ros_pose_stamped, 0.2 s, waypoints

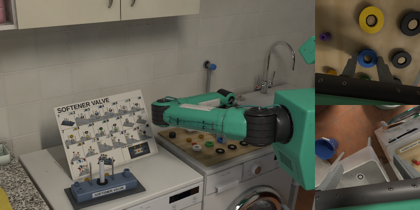R 460 -333 216, 0 0 -100, 0 100 0, 110. L 544 160 31, 0 0 -100, -97 -22 0, 41. Base. Camera -1030 911 869, 90 -25 -37, -26 -97 2
right_pose: {position: {x: 0.4604, y: -0.3334, z: 0.2156}, orientation: {x: 0.000, y: -1.000, z: 0.000, w: 0.001}}
right_gripper: {position: 0.1100}
left_pose: {position: {x: 0.5437, y: 0.1596, z: 0.0306}, orientation: {x: 0.783, y: -0.623, z: 0.002, w: 0.001}}
left_gripper: {position: 0.0407}
base: {forward: 0.0000, left: 0.0000, turn_left: 0.000}

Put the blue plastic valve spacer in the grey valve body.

right_pose: {position: {x: 0.4602, y: -0.3334, z: 0.2157}, orientation: {x: 0.000, y: -1.000, z: 0.000, w: 0.001}}
left_pose: {position: {x: 0.5420, y: 0.1622, z: 0.0457}, orientation: {x: 0.783, y: -0.623, z: 0.002, w: 0.001}}
left_gripper: {position: 0.0291}
